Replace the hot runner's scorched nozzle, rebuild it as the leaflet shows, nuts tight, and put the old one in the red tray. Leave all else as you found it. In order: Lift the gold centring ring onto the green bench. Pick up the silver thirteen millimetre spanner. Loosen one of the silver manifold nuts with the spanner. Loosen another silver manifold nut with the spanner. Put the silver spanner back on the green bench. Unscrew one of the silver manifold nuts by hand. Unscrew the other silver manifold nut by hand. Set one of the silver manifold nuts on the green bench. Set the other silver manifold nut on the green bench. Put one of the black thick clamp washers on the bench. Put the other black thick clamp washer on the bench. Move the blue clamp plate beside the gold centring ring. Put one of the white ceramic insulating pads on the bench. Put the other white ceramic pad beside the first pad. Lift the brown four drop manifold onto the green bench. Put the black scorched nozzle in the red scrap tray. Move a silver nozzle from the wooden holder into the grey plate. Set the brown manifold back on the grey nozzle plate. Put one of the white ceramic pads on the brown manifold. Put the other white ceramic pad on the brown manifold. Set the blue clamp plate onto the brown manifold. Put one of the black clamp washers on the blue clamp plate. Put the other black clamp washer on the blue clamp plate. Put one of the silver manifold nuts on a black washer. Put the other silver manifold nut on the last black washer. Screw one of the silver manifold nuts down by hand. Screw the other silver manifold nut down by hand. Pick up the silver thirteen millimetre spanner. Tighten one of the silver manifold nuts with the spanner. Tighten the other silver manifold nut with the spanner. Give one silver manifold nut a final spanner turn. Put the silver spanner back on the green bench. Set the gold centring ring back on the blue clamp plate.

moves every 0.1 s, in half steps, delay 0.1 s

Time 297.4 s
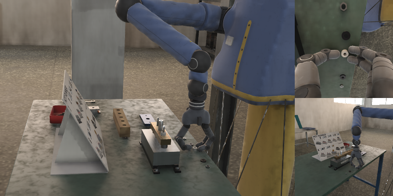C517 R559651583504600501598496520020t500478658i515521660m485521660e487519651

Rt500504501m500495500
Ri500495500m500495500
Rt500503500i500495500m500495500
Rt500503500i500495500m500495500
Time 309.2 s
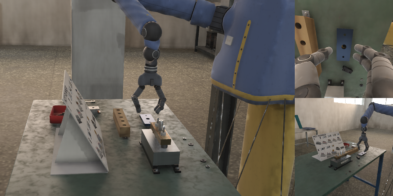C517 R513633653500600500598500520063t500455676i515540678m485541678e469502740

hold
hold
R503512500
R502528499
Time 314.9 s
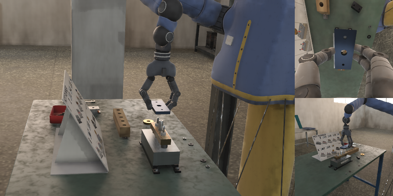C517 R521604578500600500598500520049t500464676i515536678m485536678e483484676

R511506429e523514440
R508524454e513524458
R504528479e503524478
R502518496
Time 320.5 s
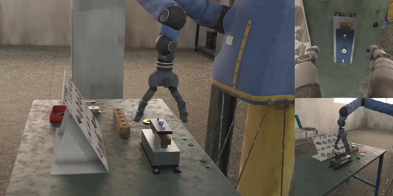C517 R522611565500600500598500520152t500410678i515590679m485590679e487489662

R512494499t500509500i500491500m500491500e507494492
R525484496t500513500i500488500m500488500
R551472491500500497500t500511499i500490499m500490499
R582464488502500496500t500508499i500491499m500491499e529466473
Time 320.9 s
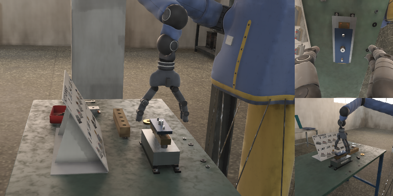C517 R524610565500600500598500520149t500413678i515585679m485585679e488488661

R605470486502500496500t500507499i500490499m500490499e544454459
R618488484501500494500t500506500i500489500m500489500e543478450
R611522484502500493500t500507500i500488500m500489500
R595558486502500493500t500507500i500488500m500488500
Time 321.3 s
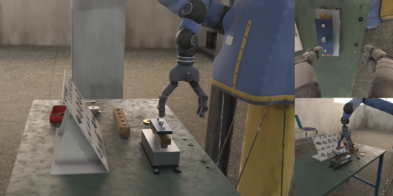C517 R544604562503600500598497520121t500426676i515569678m485569678e496481653

R574588489t500508500i500488500m500488500
R555606493t500508500i500488500m500488500
R538610497499500498500t500508500i500488500m500488500e502578463
R524614499t500509500i500488494m500488495e501578469
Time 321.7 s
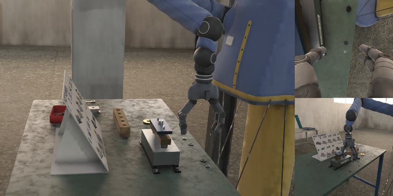C517 R560621559506600502598494519097t500435677i515555678m485555678e499494641

R513600500t500509500i500488489m500488489e494584479
R508580501t500510500i500487483m500487483e490580490
R501548502t500510499i500489488m500489487
R498518501t500512491i500490493m500490493
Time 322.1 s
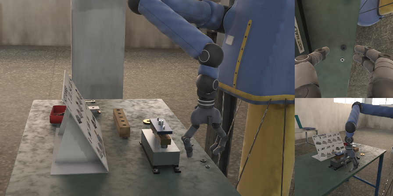C517 R564642559506600502598493519069t500446677i515537667m485538667e499510635

R501500502t500512486i500490498m500490498
Rt500511485i500495500m500495500
Rt500510490i500495500m500495500
Rt500508495i500495500m500495500
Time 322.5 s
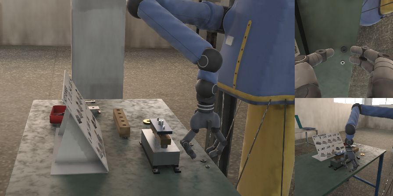C517 R564645559506600501598494520041t500462663i515526660m485526660e499512635

Rt500507499
R498498501t500505500
Rt500507500
R501498502t500503499m500499499
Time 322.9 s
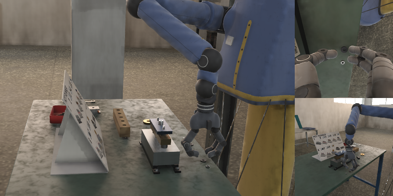C517 R564645559506600501598494520028t500471658i515521660m485522660e499512635

Rt500506498i500496498m500496498
Rt500501500i500499500m500499500
R503500500t500504499i500497499m500497499
R503512500t500500501i500502501m500502501
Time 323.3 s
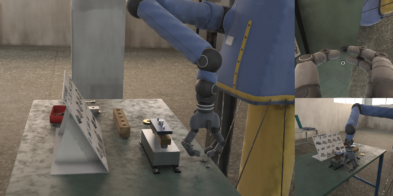C517 R564645559506600501598494520019t500477657i515519659m485519659e499512635

R504524502
R502528503
R501522502
hold
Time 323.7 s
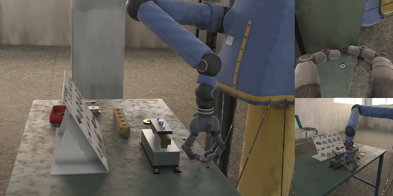C517 R564649559506600501598494520020t500478658i515520660m485520660e499516635

R503502500
Rt500504501i500496500m500496500
Rt500505501i500495500
Ri500495500m500495500
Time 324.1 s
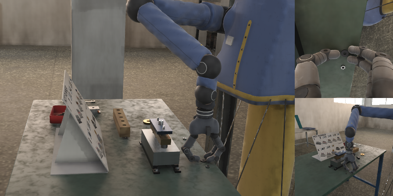C517 R564651559506600501598494520019t500479658i515520660m485520660e499517634

R503500500500498497500t500503501i500495500m500495500
Rt500502501i500495500m500495500
R503500500500500500500t500502501i500495500m500495500
Rt500499500i500499499m500499499
